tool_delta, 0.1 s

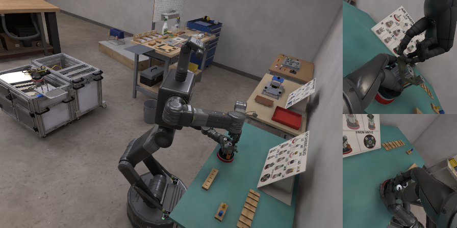R 544 893 1091, 0 100 -1, -21 0 -98, 14, tips 14 33 124, 24 62 125, 6 62 126, -10 43 56, -22 42 51. L 515 945 1059, 13 9 -99, -99 -2 -13, 55, tips -1 -12 125, 29 -87 128, 2 -77 132, -13 -118 118, -30 -109 99. Base. Camera 1840, 8 56 82, 99 -14 0

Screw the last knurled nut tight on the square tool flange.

R499499500500500499504t500498500i501503500m500503500r500500501l500499501 L501500500500500502485t502468497i497521499m501512497r500500500l499499499 B500500500
